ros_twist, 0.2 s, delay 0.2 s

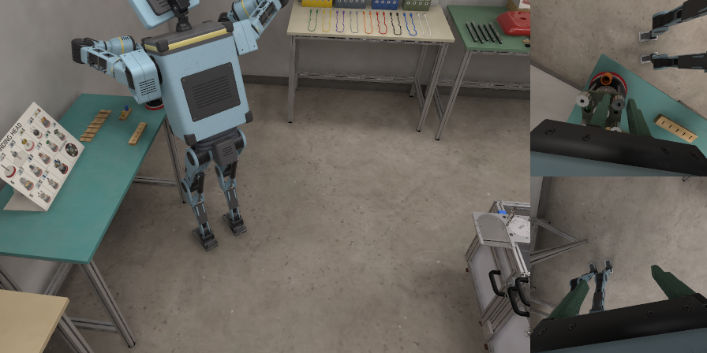R 330 -332 992, 0 1 -100, 0 -100 -1, 110. L 344 95 948, 0 0 -100, -93 38 0, 29. Base. Camera -1572 639 2107, 61 -38 -70, -55 -84 -2

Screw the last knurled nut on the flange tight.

right_twist: {linear: {x: 0.000, y: 0.000, z: 0.000}, angular: {x: 0.00, y: 0.00, z: 0.00}}
right_gripper: {position: 0.110}
left_twist: {linear: {x: 0.000, y: 0.000, z: 0.000}, angular: {x: 0.00, y: 0.00, z: -0.02}}
left_gripper: {position: 0.000}
cmd_vel: {linear: {x: 0.000, y: 0.000}, angular: {z: 0.00}}
